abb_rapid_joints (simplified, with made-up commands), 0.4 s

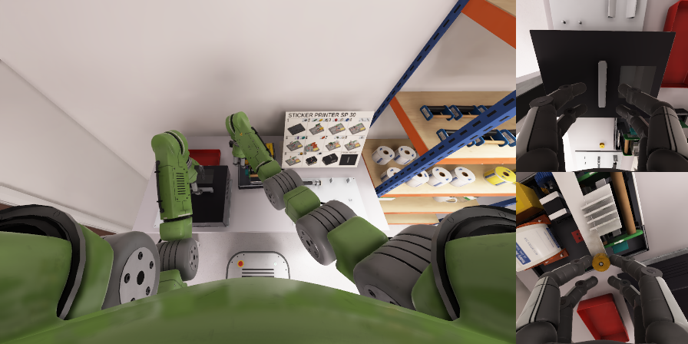R joints -29 38 12 45 141 116 7, 574 77 107, 0 0 -100, -96 30 0, 22, tips 18 -20 147, 18 18 147, -18 16 147, -18 -15 147. L joints 10 -37 80 69 120 147 -69, 413 255 183, 0 0 -100, 100 0 0, 46, tips 18 31 147, 18 -31 146, -18 -31 147, -18 31 146. Torso joints 848. Base. Head 0 60. Camera 101 2 827, 50 0 -87, 0 -100 0
T_ROB_R: MoveAbsJ [-29.0,38.2,11.6,45.0,141.3,116.4,7.3], v10, fine, tool0;
T_ROB_R: g_MoveTo 22.1;
T_ROB_R: Set_thumb [18.4,-20.0,146.7];
T_ROB_R: Set_index [18.4,18.0,146.9];
T_ROB_R: Set_middle [-18.4,16.3,146.8];
T_ROB_R: Set_ring [-18.4,-14.6,147.1];
T_ROB_L: MoveAbsJ [9.7,-37.3,80.4,69.5,120.4,147.4,-69.2], v10, fine, tool0;
T_ROB_L: g_MoveTo 45.7;
T_ROB_L: Set_thumb [18.5,30.7,146.6];
T_ROB_L: Set_index [18.4,-31.0,146.3];
T_ROB_L: Set_middle [-18.4,-31.0,146.8];
T_ROB_L: Set_ring [-18.4,30.9,146.4];
Set_torso [847.5];
Set_base [0.0,0.0,0.0];
Set_head [0.1,60.0];

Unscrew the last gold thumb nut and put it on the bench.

T_ROB_R: MoveAbsJ [-29.0,38.2,11.6,45.0,141.4,116.3,7.4], v10, fine, tool0;
T_ROB_R: g_MoveTo 23.8;
T_ROB_R: Set_thumb [18.4,-21.4,146.4];
T_ROB_R: Set_index [18.4,18.8,147.0];
T_ROB_R: Set_middle [-18.4,6.7,145.9];
T_ROB_R: Set_ring [-18.4,-5.2,146.2];
T_ROB_L: MoveAbsJ [9.7,-37.3,80.4,69.4,120.3,147.4,-69.2], v10, fine, tool0;
T_ROB_L: g_MoveTo 46.5;
T_ROB_L: Set_thumb [18.5,30.9,146.6];
T_ROB_L: Set_index [18.4,-31.9,146.0];
T_ROB_L: Set_middle [-18.4,-31.7,146.5];
T_ROB_L: Set_ring [-18.4,31.2,146.1];
Set_base [-0.1,0.1,0.0];
